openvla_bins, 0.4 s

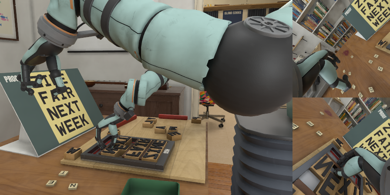R -125 155 713, 0 99 17, -97 -4 24, 13, tips 13 27 104, 18 52 106, 4 52 105. L -198 -1 427, 0 99 17, 96 5 -28, 27, tips 13 -12 90, 13 -67 92, 5 -37 62. Base. Camera 313, 0 -99 -17

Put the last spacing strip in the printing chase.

129 115 126 128 128 128 40 128 128 128 128 128 128 128 128 128 128 128 128 128 128 128 88 128 128 128 128 128 128 128 128 128 128 128 128
